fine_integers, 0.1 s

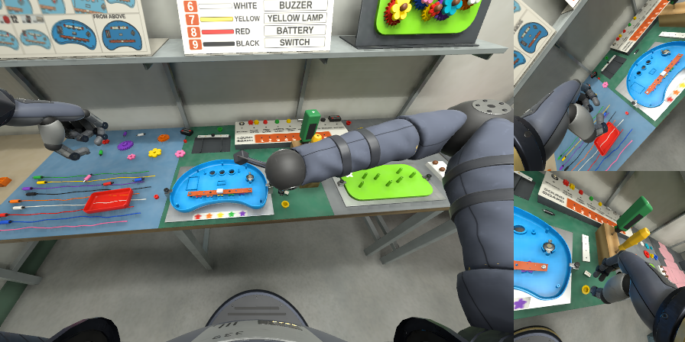R 438 -81 103, 0 0 -100, 91 -40 0, 17, tips 15 31 125, 23 63 125, 6 62 125, -10 41 63, -22 39 57. L 420 359 269, 0 0 -100, -97 25 0, 7, tips 17 -31 106, 18 -63 108, 7 -43 74, -10 -41 66, -22 -39 59. Base. Head 0 49. Camera 128 -1 532, 66 0 -75, 0 -100 0
43818,-8125,10303,26281,17131,-15,1684,1523,3085,12477,2335,6292,12520,611,6246,12537,-958,4096,6296,-2169,3943,5710,42041,35884,26869,-19248,24813,61,691,1693,-3111,10588,1806,-6290,10753,653,-4316,7397,-956,-4066,6580,-2152,-3911,5927,0,0,0,-1,8513

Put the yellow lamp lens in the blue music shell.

43869,-8046,10278,26287,17109,-39,1703,1514,3059,12481,2284,6253,12455,610,6266,12545,-958,4096,6496,-2154,3952,5754,42089,36022,26791,-19259,24822,50,700,1698,-3106,10582,1772,-6330,10835,649,-4327,7327,-957,-4067,6590,-2122,-3913,5865,3,1,-1,17,8483
